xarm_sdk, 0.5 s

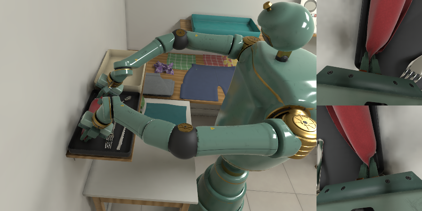R 693 -118 344, 57 0 -82, 82 0 57, 4. L 692 123 347, 58 0 -82, -82 0 -58, 6. Base. Camera 417 648 1028, 0 -74 -68, -100 -5 5
right.set_servo_cartesian([693.4, -118.3, 344.3, 145.0, 0.1, 90.1])
right.set_gripper_position(34)
left.set_servo_cartesian([692.0, 122.6, 346.7, -144.8, 0.2, -89.9])
left.set_gripper_position(43)
base.move(0.0, 0.0, 0.0)

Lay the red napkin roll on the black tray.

right.set_servo_cartesian([686.9, -117.3, 343.5, 144.0, -0.4, 90.1])
right.set_gripper_position(37)
left.set_servo_cartesian([686.9, 123.2, 345.9, -143.9, -0.1, -90.0])
left.set_gripper_position(45)
base.move(-0.1, 0.0, 0.0)
